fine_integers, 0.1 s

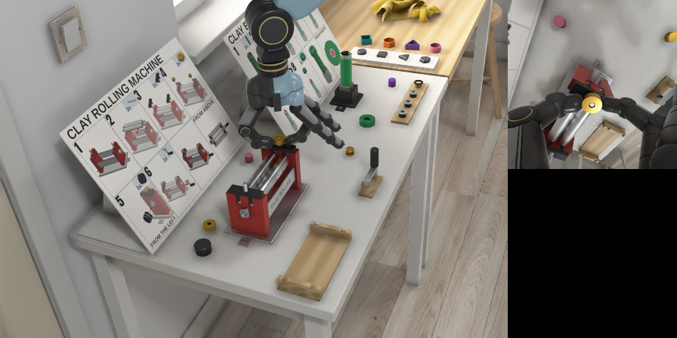R 744 -252 116, 0 1 -100, -100 -7 0, 23, tips 0 -25 157, 30 122 159, 0 22 159, -30 120 161. Base. Camera 702 918 917, 7 -80 -59, -100 -2 -9
74421,-25202,11577,-22962,21396,68,2310,0,-2477,15719,3034,12223,15908,0,2162,15873,-3034,11989,16131,0,0,0

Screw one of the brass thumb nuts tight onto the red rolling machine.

74440,-25210,11658,-22533,21742,-7,662,0,-1453,15193,3034,11423,16508,0,462,15073,-3034,11289,16631,3,0,-1
